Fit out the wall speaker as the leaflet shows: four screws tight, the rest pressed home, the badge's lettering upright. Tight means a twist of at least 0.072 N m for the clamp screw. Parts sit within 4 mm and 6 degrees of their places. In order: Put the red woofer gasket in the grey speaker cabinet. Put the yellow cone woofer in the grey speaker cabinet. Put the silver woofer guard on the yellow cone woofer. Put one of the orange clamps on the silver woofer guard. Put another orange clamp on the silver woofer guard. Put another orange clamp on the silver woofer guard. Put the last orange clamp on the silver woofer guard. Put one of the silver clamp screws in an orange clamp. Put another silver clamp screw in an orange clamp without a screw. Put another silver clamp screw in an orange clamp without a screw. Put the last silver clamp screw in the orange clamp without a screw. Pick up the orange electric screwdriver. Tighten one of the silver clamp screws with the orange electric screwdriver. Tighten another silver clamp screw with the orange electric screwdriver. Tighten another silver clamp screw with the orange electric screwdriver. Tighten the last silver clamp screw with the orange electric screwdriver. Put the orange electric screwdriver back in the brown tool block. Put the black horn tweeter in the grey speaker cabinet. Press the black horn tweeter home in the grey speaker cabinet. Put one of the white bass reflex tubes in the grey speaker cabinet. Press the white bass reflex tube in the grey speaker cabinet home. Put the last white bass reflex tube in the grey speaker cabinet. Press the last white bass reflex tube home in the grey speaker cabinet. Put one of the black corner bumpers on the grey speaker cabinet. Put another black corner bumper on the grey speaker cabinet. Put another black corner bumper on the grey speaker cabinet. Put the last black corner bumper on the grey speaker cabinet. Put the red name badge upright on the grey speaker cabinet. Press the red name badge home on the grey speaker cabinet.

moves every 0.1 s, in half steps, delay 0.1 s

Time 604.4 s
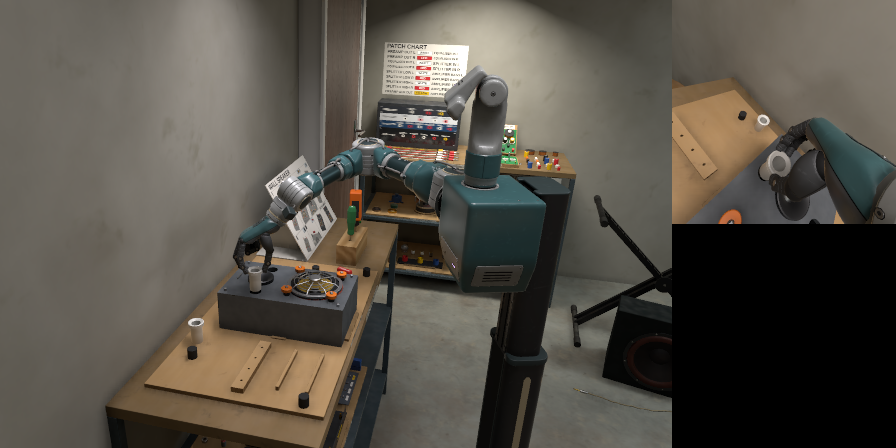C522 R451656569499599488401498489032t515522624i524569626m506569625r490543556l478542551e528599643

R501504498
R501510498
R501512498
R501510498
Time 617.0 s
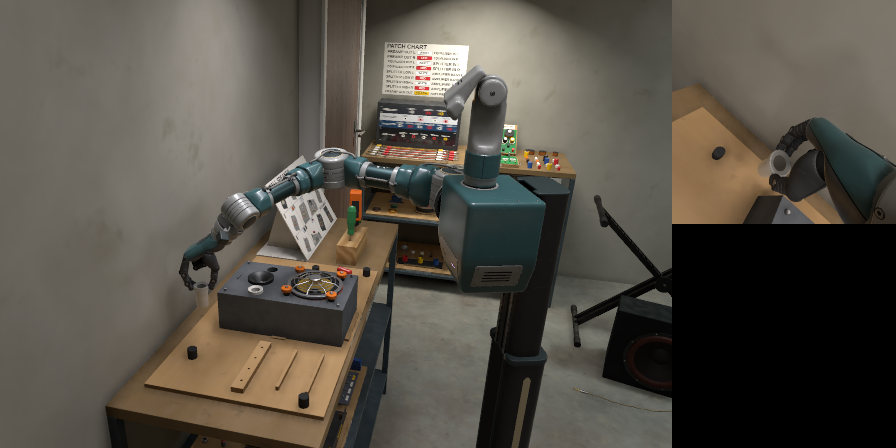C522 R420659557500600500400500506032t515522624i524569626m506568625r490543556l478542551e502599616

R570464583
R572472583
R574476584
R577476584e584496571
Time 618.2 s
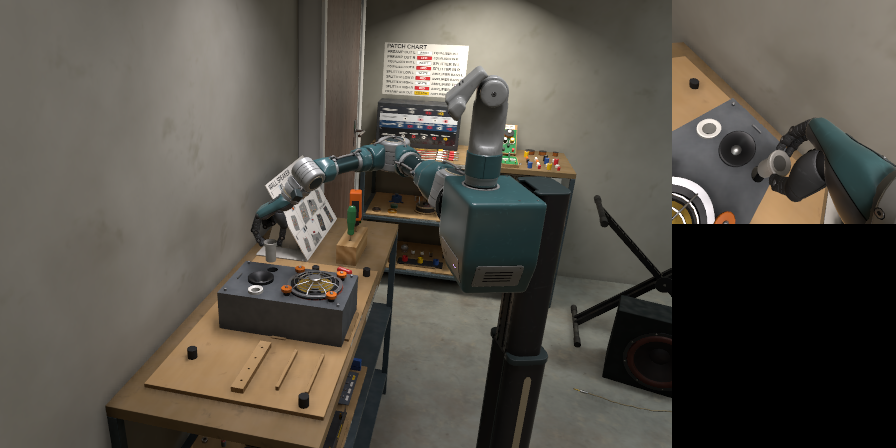C522 R458653602500600500400500506032t516522624i524569626m506568625r490543556l478542551e547600653

R502514497
hold
hold
R504504498
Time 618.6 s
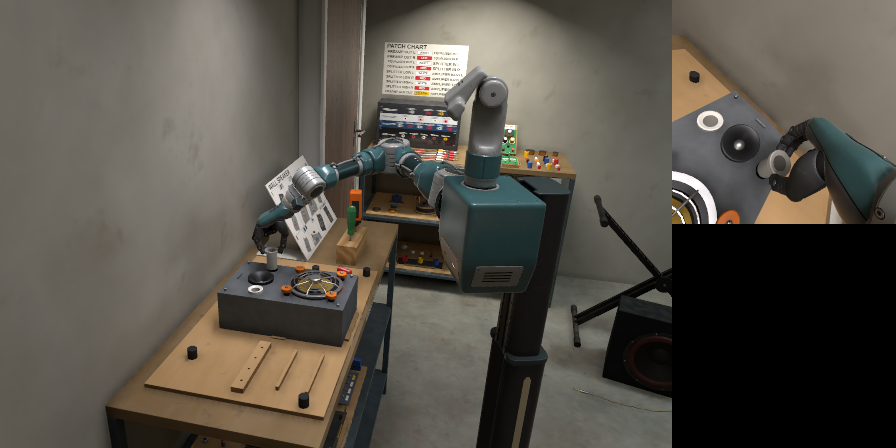C522 R458657602500600500400500506032t516522624i524569626m506568625r490543556l478542551e547601653

R506510499
R507512498
R504508498
R502504497
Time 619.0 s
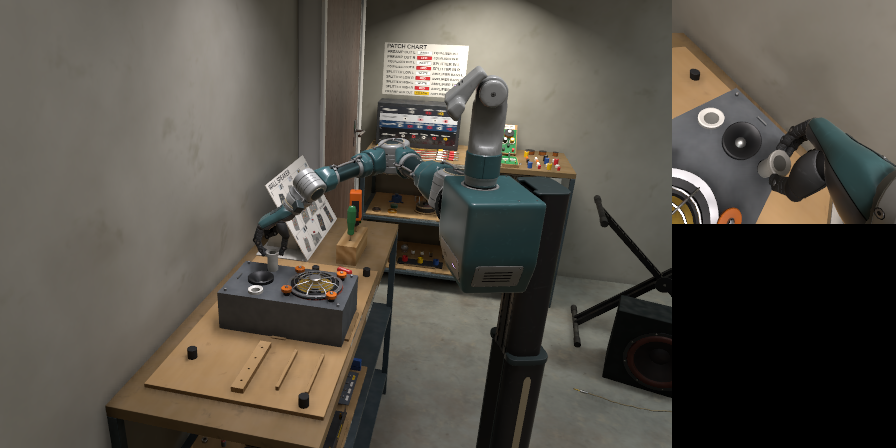C522 R459659602500600500400500506032t516522624i524569626m506568625r490543556l478542551e548601653

hold
hold
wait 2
R502510497t501522494
R502522497
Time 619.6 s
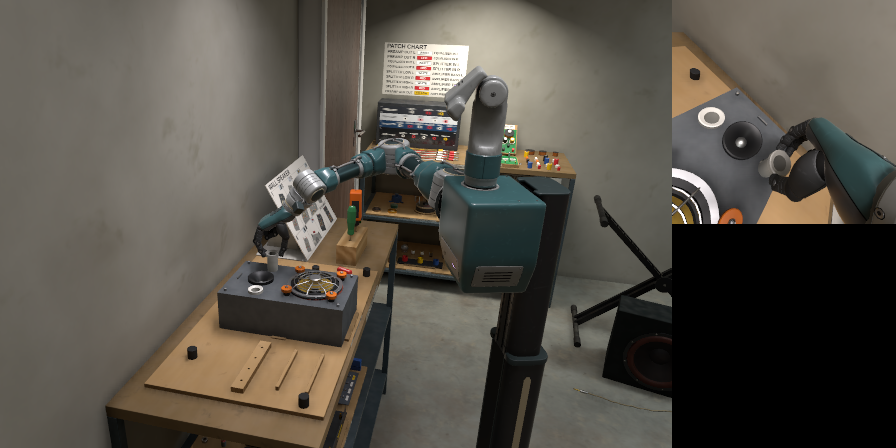C522 R459660602500600500400500506032t516522624i524569626m506568625r490543556l478542551e548601653

R502538497
R501542498
R502538497e493500499
R504526498t501517496i499491498m500492497
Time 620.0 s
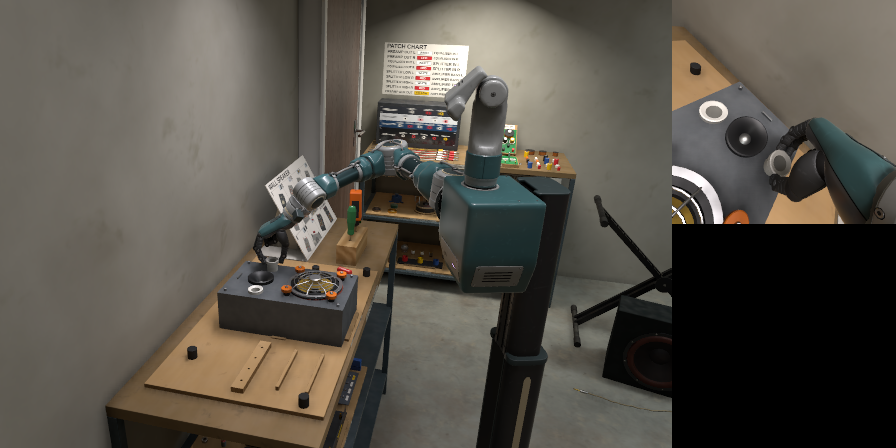C522 R459667602500600500400500506032t515522624i524569626m506568625r490543556l478542551e546602653

R502512497t500506499i500497499m500497499
Rt500499500i500501500m500501500
Rt500499500i500501500m500501500
Rt500498500i500502500m500502500
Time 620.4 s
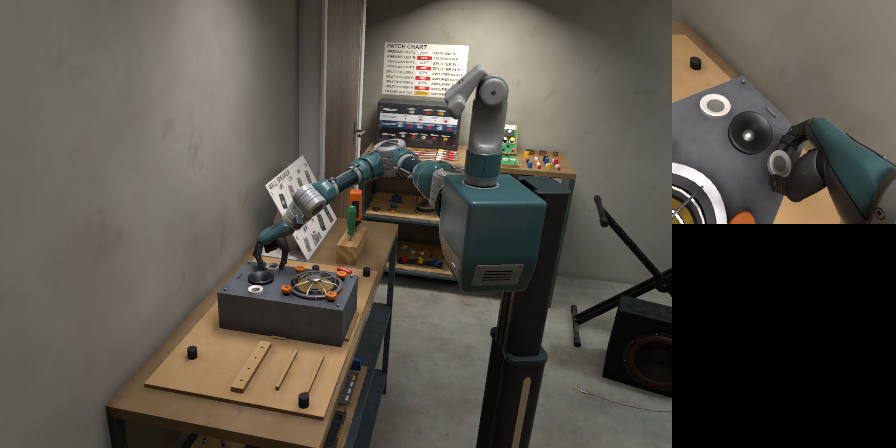C522 R459670602500600500400500506034t515521624i524570626m506569625r490543556l478542551e546602652

Rt500498500i500502500m500502500
Rt500495500i500507500m500507500r500499501l500499501
Rt500492500i500509500m500509500r500499502l500500503
Rt500495500r500498506l500499503
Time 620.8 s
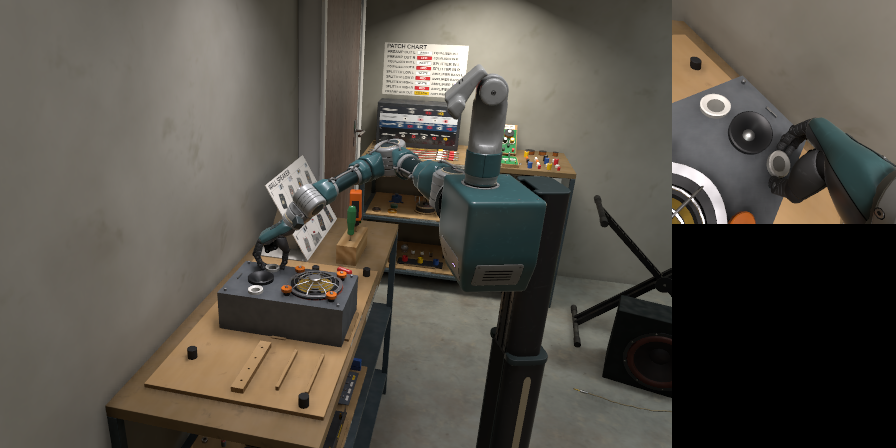C522 R459670602500600500400500506040t515518624i524573626m506573626r490543556l478542551e546602652

Rr500499504l501498506
Rr500498504
Rr500498504l500500503
R504496498l500500502
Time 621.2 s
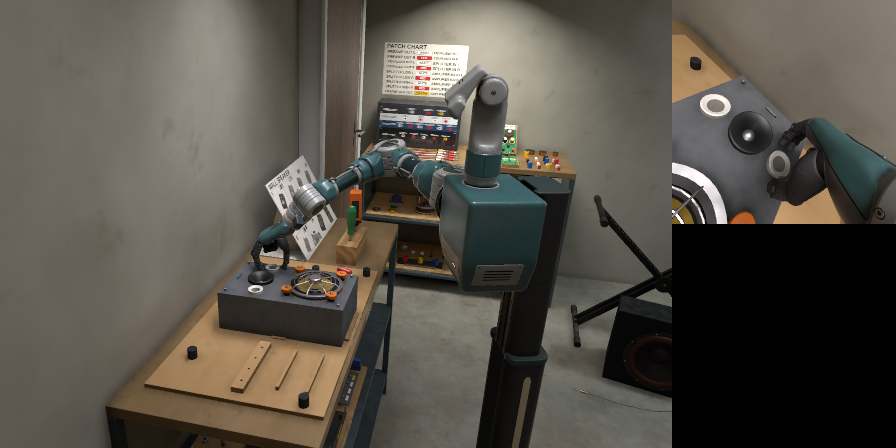C522 R459670602500600500400500506053t515513624i524581626m506580626r490541561l479539557e546602652

R503490500r500500502l500500502
R501482498r500500502
R501478498r500501501
R502478497r500501501
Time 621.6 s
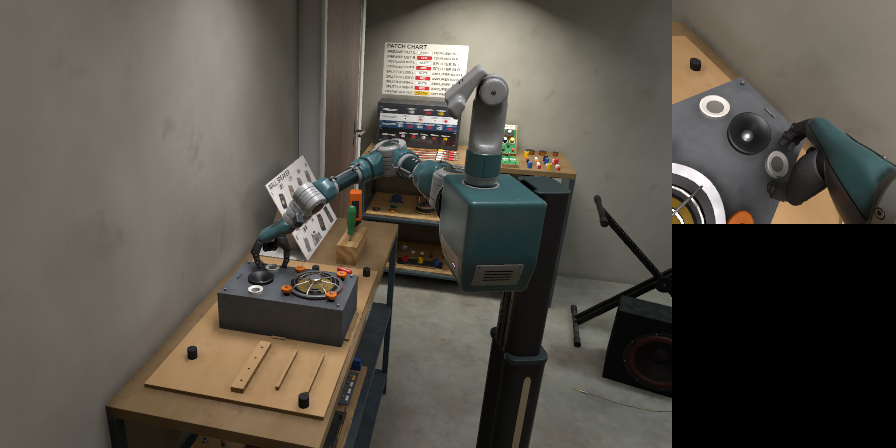C522 R459668602500600500400500506053t515513624i524581626m506580626r490539564l478539559e546602653

Rr500501501
hold
hold
Rt500506500i500494500m500494500
Rt500511500i500489500m500488500
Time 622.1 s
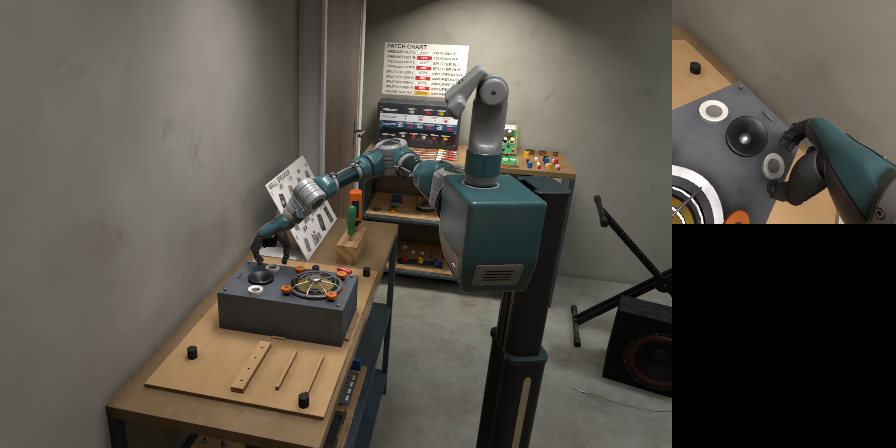C522 R459666602500600500400500506053t515513624i524581626m506580626r490540566l478539559e547601653

Rt500512500i500488500m500488500
Rt500511500i499487500m500487500
R501498498t500510500i499494500m500494500
Rt500503500i500494500m500495500
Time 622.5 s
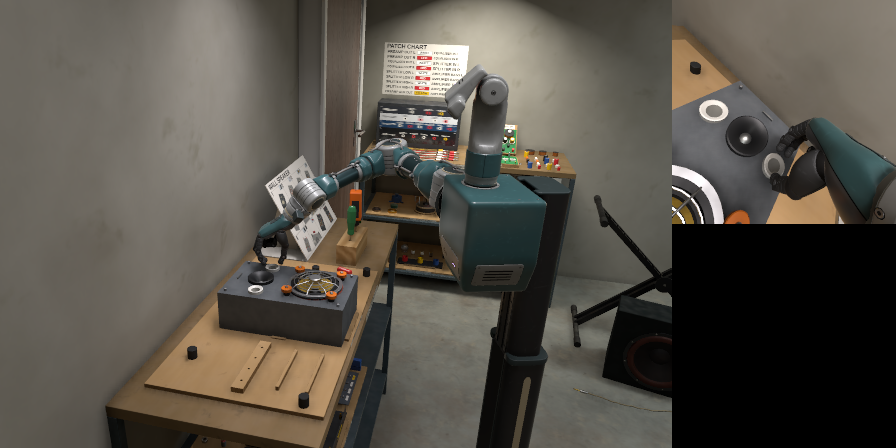C522 R459666602500600500400500506028t515524624i524568626m506567626r490540566l478539559e547601653

Rt500504500
Rt501503499i500496499m500496499
R504502498t500501500i500499500m500499500
R504508498t500501500
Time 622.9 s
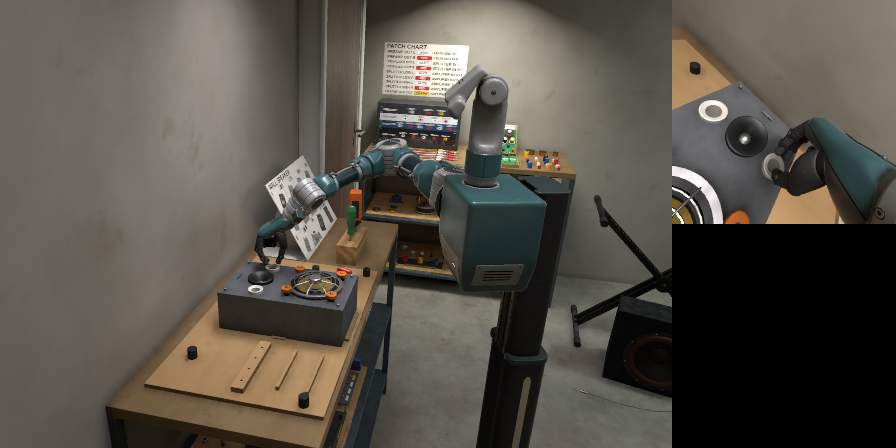C522 R459666602500600500400500506017t515530624i524562626m506562626r490540566l478539559e547601653

R504514498i500501500
R502514497m500501500
R502510497
hold
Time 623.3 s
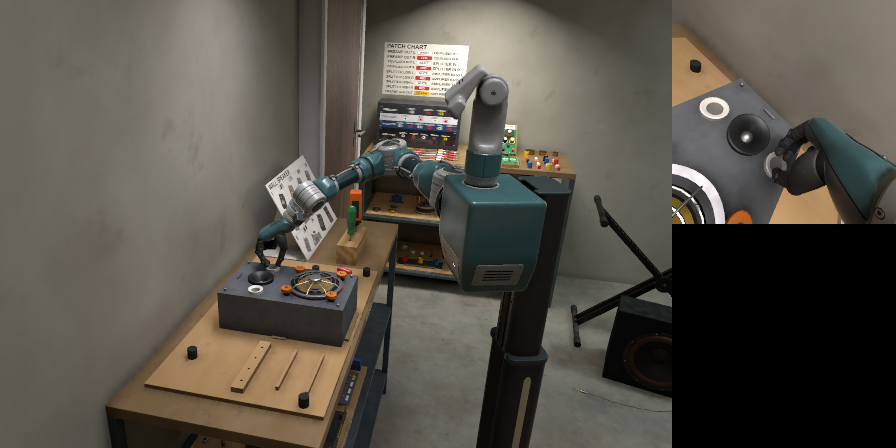C522 R459668602500600500400500506016t515531624i524562625m506562625r490540566l478539559e546602653

hold
Rt501500500
hold
Rm500501500
hold
Rt502497500i500503500m500504500
R501494498t502490500i500510500m500509500
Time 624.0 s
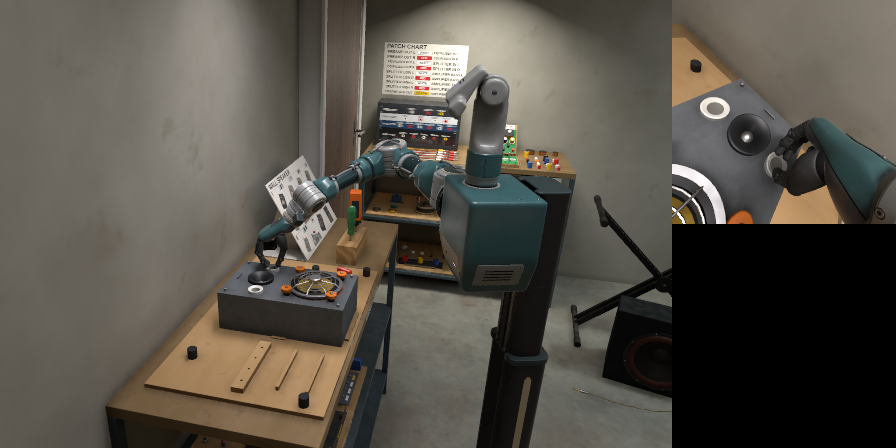C522 R459668602500600500400500506016t514531624i524562625m506562625r490540566l478539559e546602653

R499478494t502485500i500516500m500512500
R489460479m500510500
R478454457t499495500i500505500m500505500
R463468430t499500500i500499500m500501500
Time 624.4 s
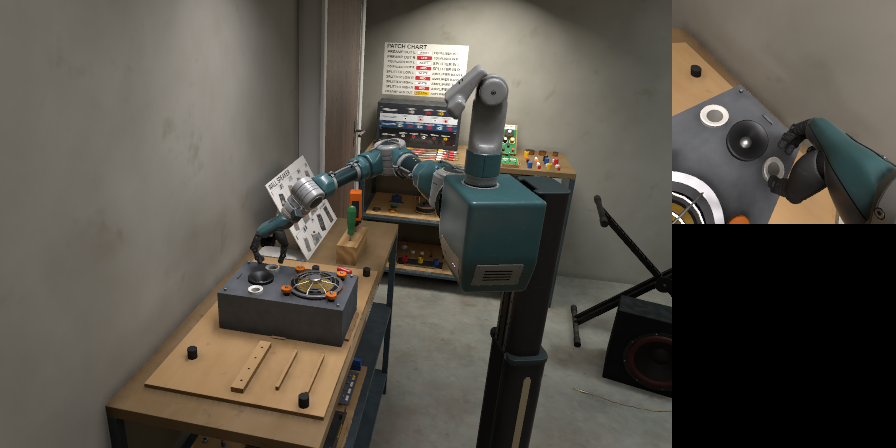C522 R457663600500600500400500506043t516518624i524577625m506574625r490540566l478539559e545601652

R450490412t499502500i500497500
R443502401e402488440
R442504399
R444504403
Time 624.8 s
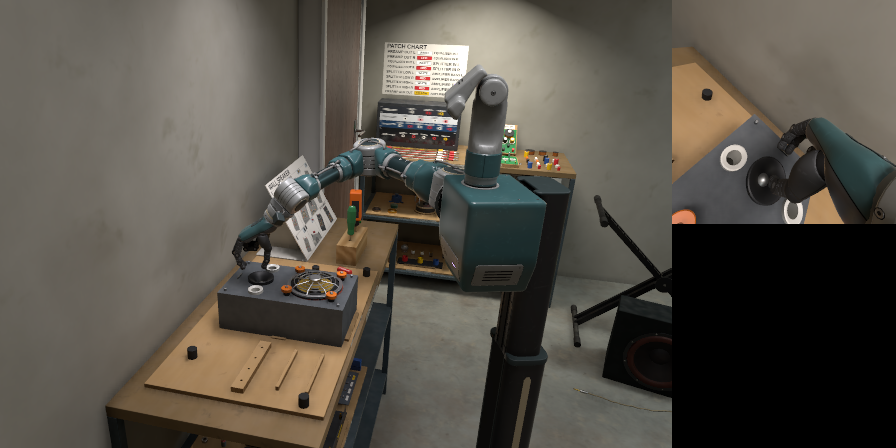C522 R446661582501600500400501506040t515519624i524575625m506575625r490540566l478539559e529600644

R446508404
R443508404
R443508401
R443508401e434504410
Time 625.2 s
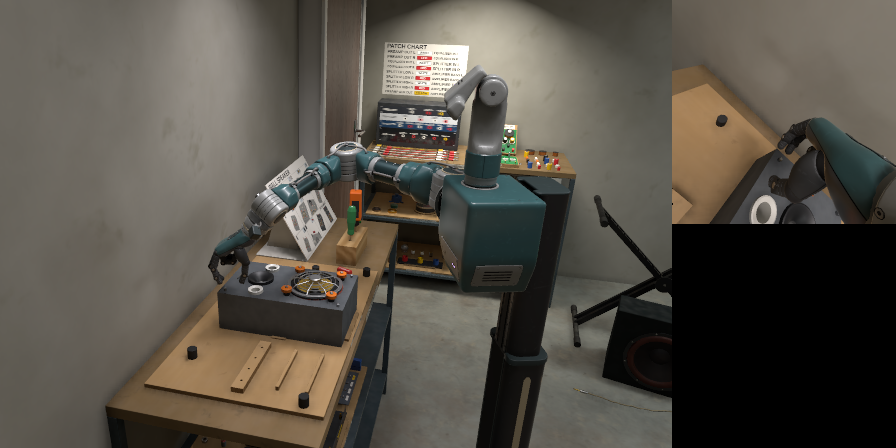C522 R434663563501600500400501506040t515519624i524574625m506575625r490540566l478539559e512600629

R445510405
R445522408
R448538411
R457562425
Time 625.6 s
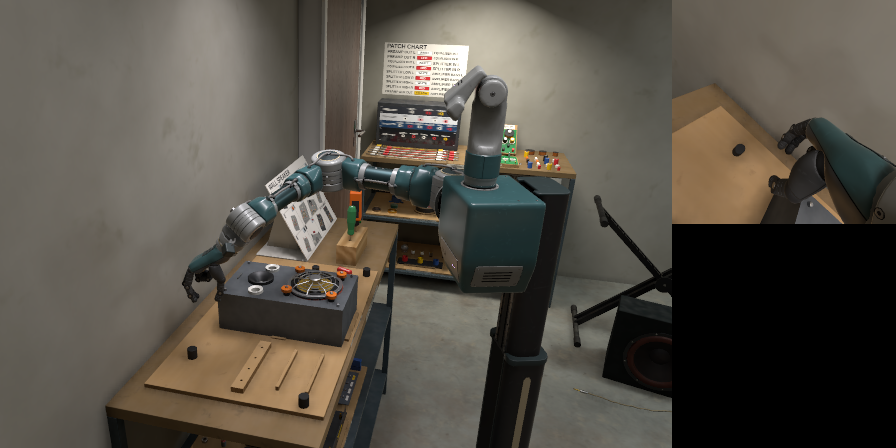C522 R423666545501600500400501506040t515519624i524574625m506575625r490540566l478539559e499601611

R468578444e477544426
R482582468
R492572484
R499554494
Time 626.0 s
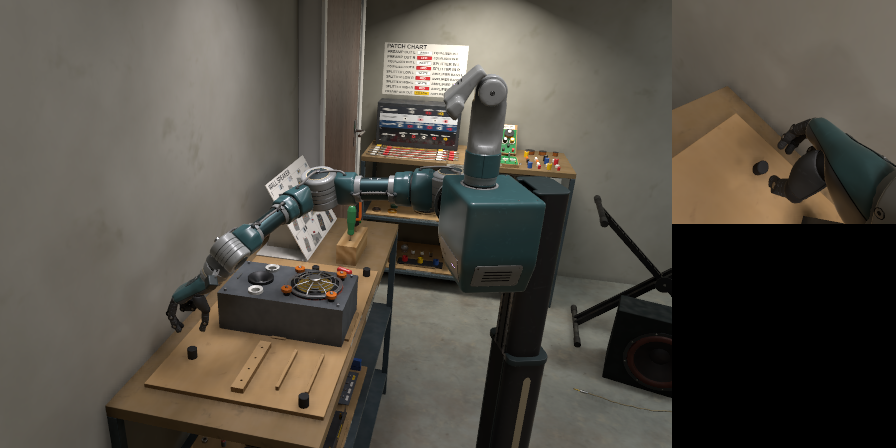C522 R416681534501600500400501506040t515519624i524574625m506575625r490540566l478539559e494609595

R502534497
hold
R504504498
hold
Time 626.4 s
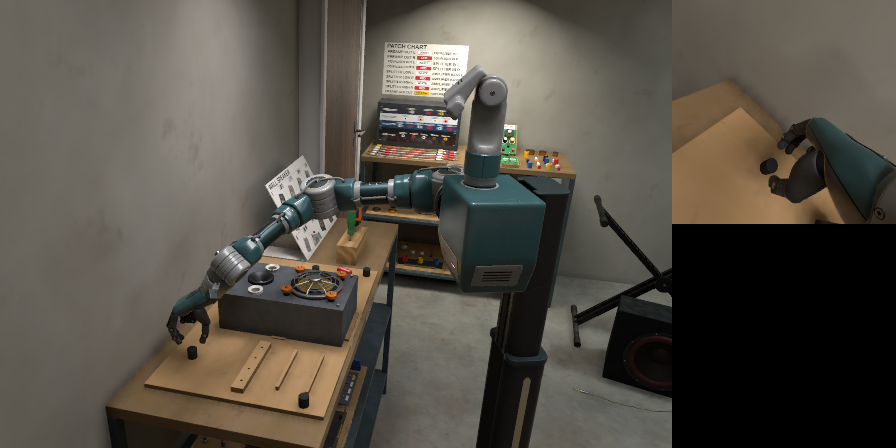C522 R416687534500600500400500506040t515519624i524574625m506575625r490540566l478539559e494614593

hold
R501508498
R500518497
R501530496
R501532496
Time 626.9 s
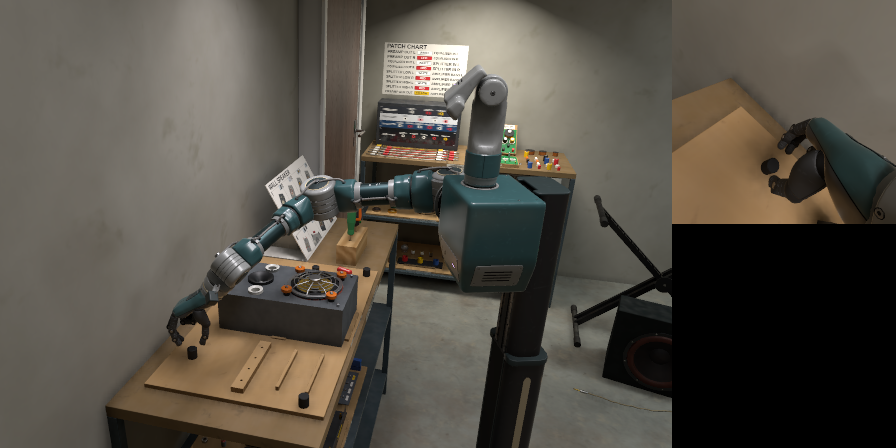C522 R416689534500600500400500506040t515519624i524574625m506575625r490540566l478539559e494615592

R504528495
R502520497
R504512498
hold
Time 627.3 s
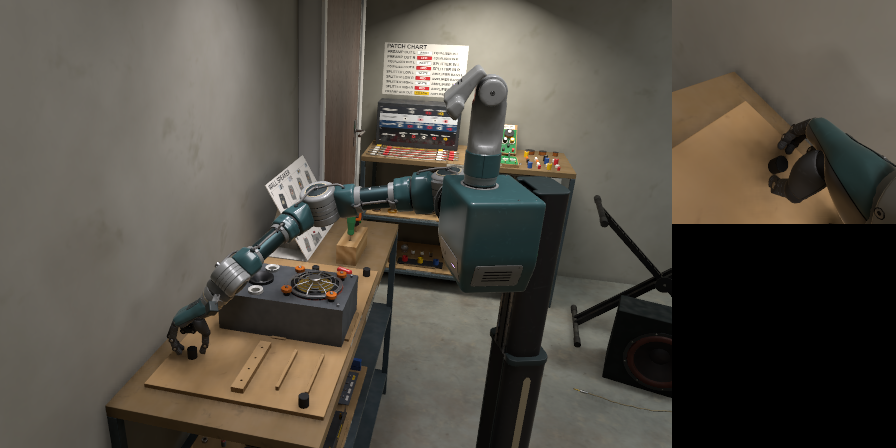C522 R416695533500600500400500506040t515519624i524574625m506575625r490540566l478539559e494619591

hold
Rt500502500i500498500m500498500
Rt500504500i500495500m500495500
hold
Rt500504500i500496500m500495500
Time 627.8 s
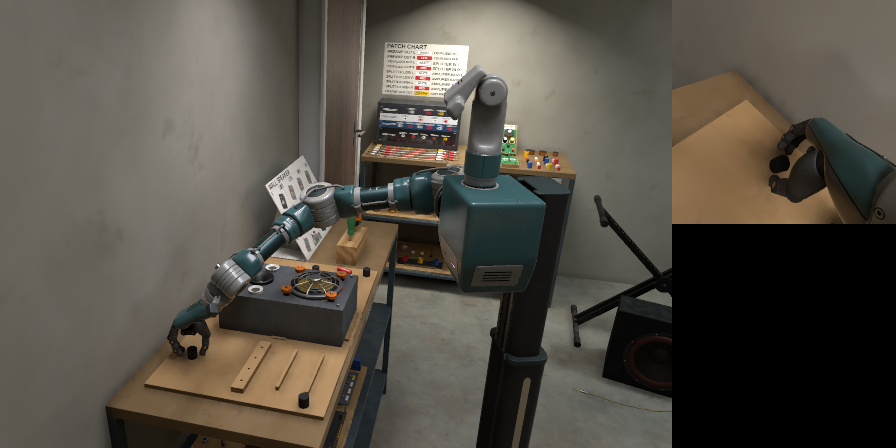C522 R416696533500600500400500506037t515521624i524572625m506573625r490540566l478539559e494619590

Rt500503500i500496500m500495500
Rt500503500i500496500m500495500
Rt500503500i500496500m500495500
Rt500504500i500496500m500495500
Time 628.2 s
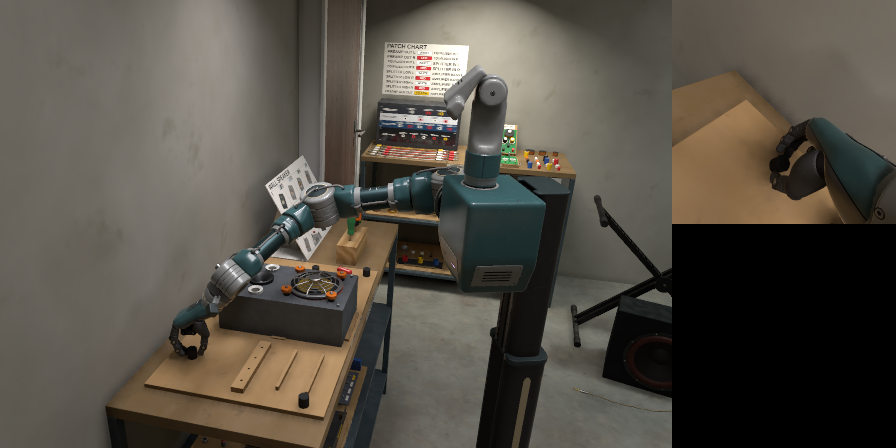C522 R416696533500600500400500506027t515525624i524567625m506566625r490540566l478539559e494619590

Ri500496500m500495500
Rt500504500i500495500m500495500
R503496500t499499500i500495500m500500499
R503486500i500495500m500501500e497488498
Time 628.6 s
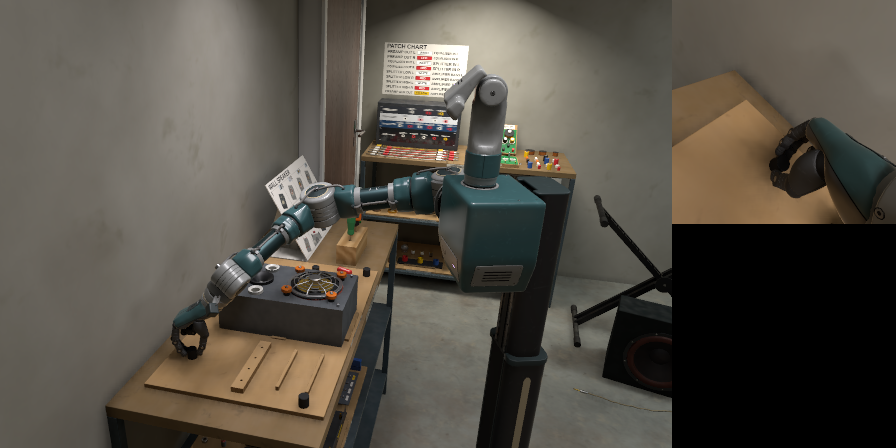C522 R416696533500600500400500506020t516527624i524562625m506562626r490540566l478539559e494619590

R503472500i500497500
R502466497t501509498i499498499m500496499r500500499
R504470498t502515497i499497499m500493498r500500497l501500497
R503480500t502511498i499498499m500495498
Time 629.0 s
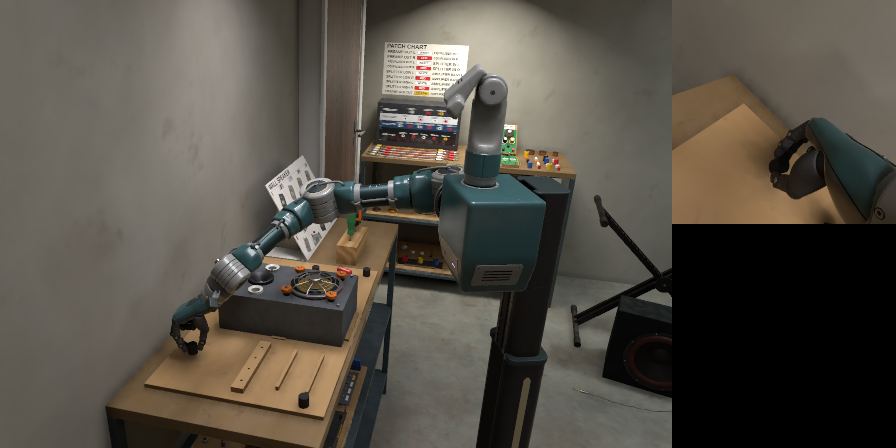C522 R416692533500600500400500506019t515526624i524559626m506562625r490540566l478539559e494616591

Rt501510498i499496498m499495498r500500497
Rt501511498i499495498m499493498r500500497l501501498
Rt500512497i499494498l501501498
Rr500500497l500500498
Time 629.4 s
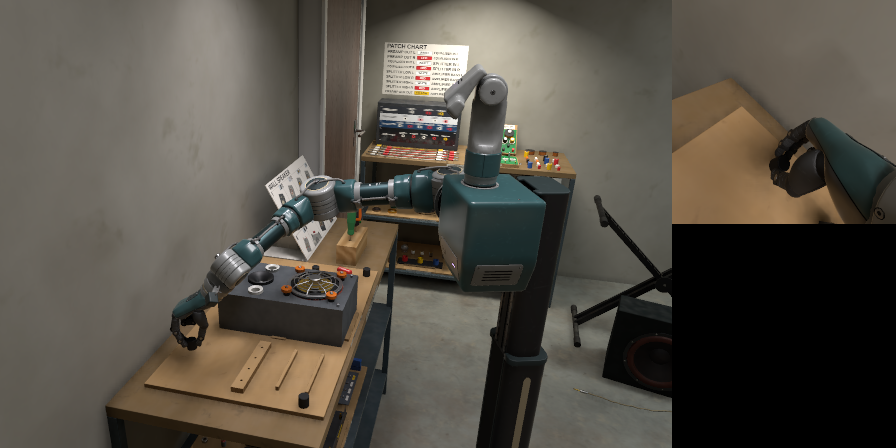C522 R416689534500600500400500506017t516529624i523560625m506561625r490540562l479540556e494615592

Rm500493497r500500497l500500498
R501496498l500500498
R501486498r500501497l500501498
R503468502502500501500
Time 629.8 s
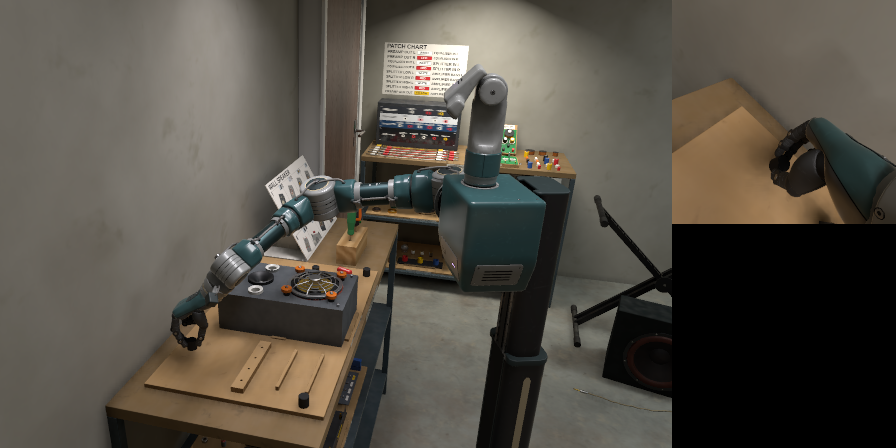C522 R416689534500600500400500506016t516529624i523559625m506561626r490540559l479540554e494615592

R507440513
R513418528503500502500r499501499l500501498e505454539
R523414551e514446562
R537428570504500501500t500514496i499494498m500492497r500501499
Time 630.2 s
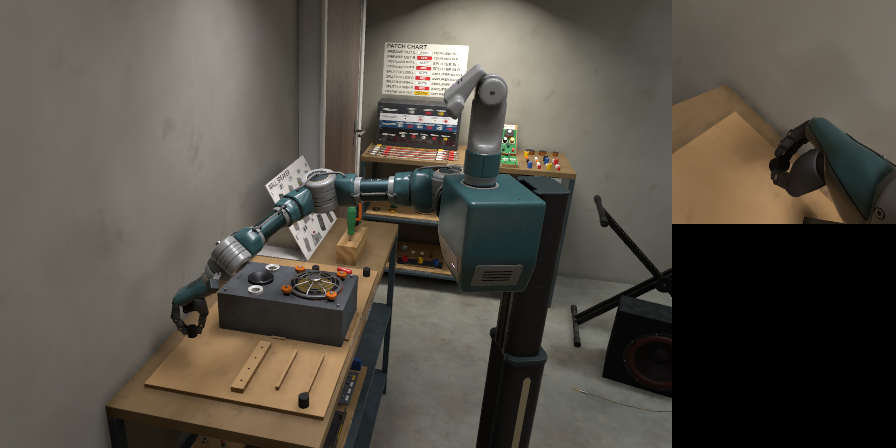C522 R417679536499600501400499506016t516529624i523559625m506561626r490541557l478541552e494609597

R542444586t501516495i499493498m500491496r500502499
R544454593504500501500t501517495
R541460591
R540466582503500500500e545480572
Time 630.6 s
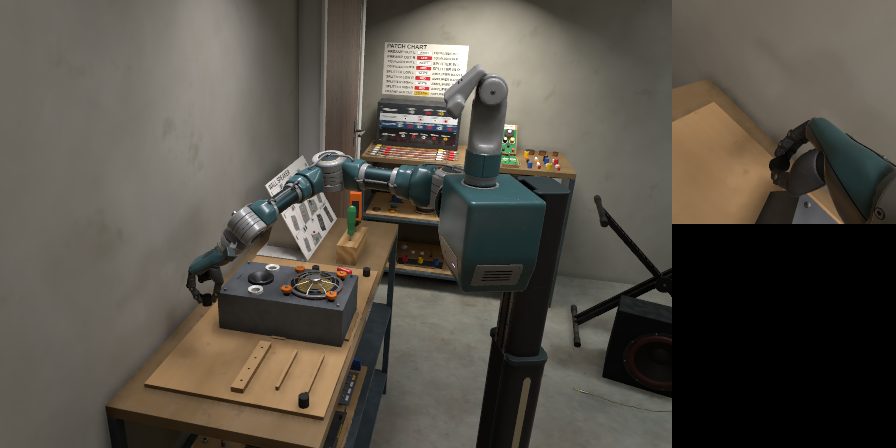C522 R424667553498600503400498506016t516529624i524559625m507561626r490543556l478542551e501602614

R532476566503500500500e539486557
R524488550e530490539
R513506528503500500500
R506514512
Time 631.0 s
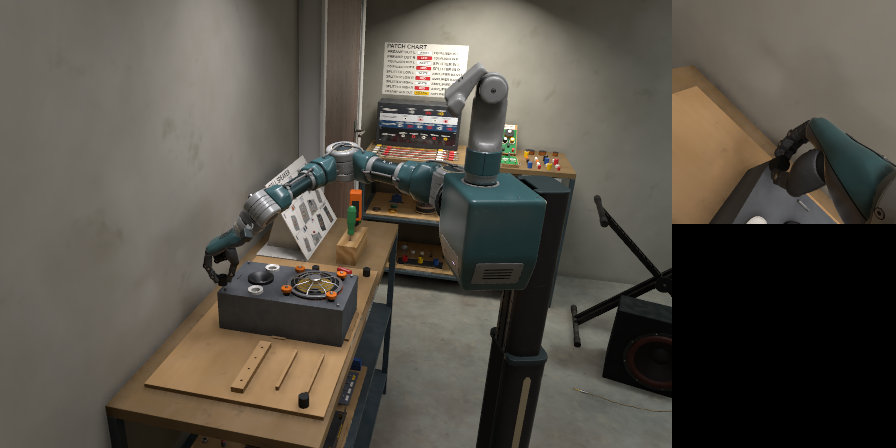C522 R430662567497600505400497506016t516529624i524559625m507561626r490543556l478542551e510598626

R503510502
hold
hold
R501506498
